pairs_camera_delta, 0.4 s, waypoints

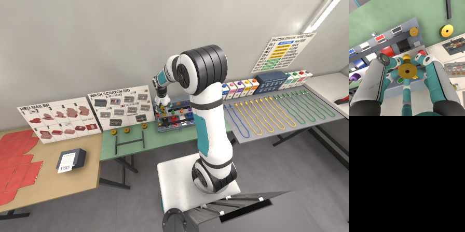R -79 -48 862, 0 58 81, -46 -72 52, 37, tips 0 -26 146, 26 -8 146, 16 22 146, -15 21 146, -24 -8 146. Base. Head -14 54. Camera 837, 0 -58 -81

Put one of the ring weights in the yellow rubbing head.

position x=+0 y=+1 z=+2 rotation rx=+0.4 ry=-0.5 rz=+0.4 grip=-14 thumb thumb_x=+0 thumb_y=+22 thumb_z=-12 index index_x=-31 index_y=+8 index_z=-20 middle middle_x=-21 middle_y=-25 middle_z=-20 ring ring_x=+20 ring_y=-24 ring_z=-19 little little_x=+28 little_y=+10 little_z=-18 | base forward=+0 left=+0 turn_left=+0.0
